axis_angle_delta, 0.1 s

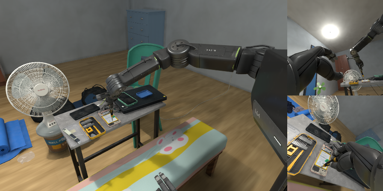R 673 -298 106, 0 -4 -100, 54 -84 3, 6, tips 13 30 104, 19 48 105, 5 49 105, -8 36 46, -19 35 42. L 399 83 109, 53 -82 -19, -42 -7 -90, 41, tips 12 -13 105, 20 -66 106, 5 -66 105, -8 -34 55, -18 -33 50. Camera 416 414 602, 11 -86 -50, -99 -13 0

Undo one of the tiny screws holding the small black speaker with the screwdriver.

right position: -0.1 0.2 -0.1; rotation: -0.03 0.10 -0.99 4.6; gripper: 0.0; thumb: 0.3 1.9 -0.8; index: -0.2 -0.9 -0.4; middle: 0.0 -0.9 -0.5; ring: 0.0 -0.1 0.1; little: 0.0 0.0 0.0
left position: 0.0 0.0 0.0; rotation: 0.74 -0.46 -0.49 0.1; thumb: 0.0 0.0 0.0; ring: 0.0 0.0 0.0; little: 0.0 0.0 -0.1
